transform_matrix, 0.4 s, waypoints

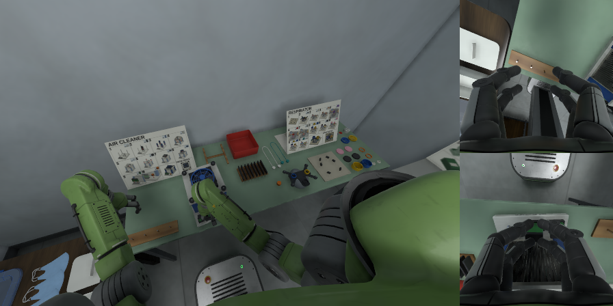R 367 -9 102, 0 0 -100, -9 100 0, 4, tips 18 -11 146, 18 9 146, -18 9 146, -18 -11 146. L 437 323 210, 0 0 -100, 37 -93 0, 51, tips 18 33 147, 18 -33 147, -18 -33 147, -18 33 146. Base. Head -17 52. Camera 104 -22 888, 59 -19 -78, -30 -95 0
right matrix: -0.996 -0.095 0.001 0.367 -0.095 0.995 -0.003 -0.009 0.000 -0.003 -1.000 0.102; gripper: 0.004; thumb: 0.018 -0.011 0.146; index: 0.018 0.009 0.146; middle: -0.018 0.009 0.146; ring: -0.018 -0.011 0.146
left matrix: 0.927 0.375 0.001 0.437 0.375 -0.927 0.002 0.323 0.001 -0.001 -1.000 0.210; gripper: 0.051; thumb: 0.018 0.033 0.147; index: 0.018 -0.033 0.147; middle: -0.018 -0.033 0.147; ring: -0.018 0.033 0.146
base: 0.000 0.000 0.000
head: -0.304 0.901

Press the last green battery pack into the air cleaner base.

right matrix: -0.995 -0.095 0.001 0.366 -0.095 0.995 -0.003 -0.010 0.000 -0.003 -1.000 0.095; gripper: 0.008; thumb: 0.018 -0.012 0.147; index: 0.018 0.012 0.147; middle: -0.018 0.012 0.146; ring: -0.018 -0.012 0.147
left matrix: 0.927 0.375 0.001 0.437 0.375 -0.927 0.002 0.323 0.002 -0.002 -1.000 0.210; ring: -0.018 0.034 0.147
